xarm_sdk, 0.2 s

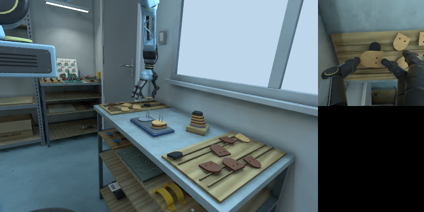R 733 323 83, 0 -1 -100, -100 7 0, 59, tips 0 -42 176, 30 94 176, 0 40 178, -30 96 176. Base. Camera 134 -631 307, 57 78 -25, 81 -58 7
arm.set_servo_cartesian([733.2, 323.0, 82.8, -179.9, -0.5, -94.2])
arm.set_gripper_position(327)
arm.move_thumb(0.0, -42.2, 175.9)
arm.move_index(30.3, 94.2, 175.9)
arm.move_middle(0.0, 39.7, 177.7)
arm.move_ring(-30.3, 95.6, 176.2)
base.move(0.0, 0.0, 0.0)

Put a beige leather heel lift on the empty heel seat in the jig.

arm.set_servo_cartesian([710.0, 311.9, 95.1, -180.1, -0.2, -102.0])
arm.set_gripper_position(245)
arm.move_thumb(0.0, -35.2, 174.9)
arm.move_index(30.3, 94.6, 175.9)
arm.move_middle(0.0, 29.1, 175.8)
arm.move_ring(-30.3, 95.2, 176.4)
base.move(0.1, 0.0, 0.0)
